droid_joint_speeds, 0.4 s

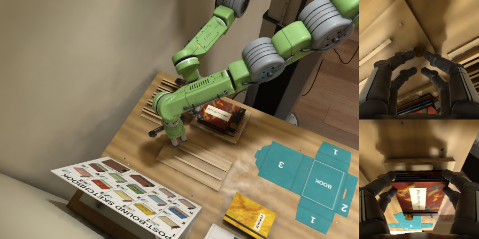R joints -6 -34 51 77 155 117 -44, 364 -105 52, -5 24 -97, -98 -22 0, 84, tips 18 -50 147, 18 50 147, -18 56 146, -18 -54 146. L joints -34 37 12 28 152 93 -106, 533 -106 32, 0 0 -100, -38 -92 0, 13, tips 18 15 147, 18 -15 147, -18 -11 147, -18 12 147. Torso joints 842. Base. Camera 779 252 1014, -28 -36 -89, -66 75 -9

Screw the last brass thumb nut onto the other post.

[0.00, 0.00, 0.00, 0.00, 0.00, 0.00, 0.00, 0.33, 0.000, 0.000, 0.000, 0.000, 0.000, 0.000, 0.000, 0.000, 0.000, 0.000, 0.000, 0.000, 0.00, -0.01, 0.01, 0.01, -0.01, 0.01, -0.01, 0.90, 0.000, 0.000, 0.000, 0.000, 0.000, 0.000, 0.000, 0.000, 0.000, 0.000, 0.000, 0.000, 0.000, 0.000, 0.000, 0.000]
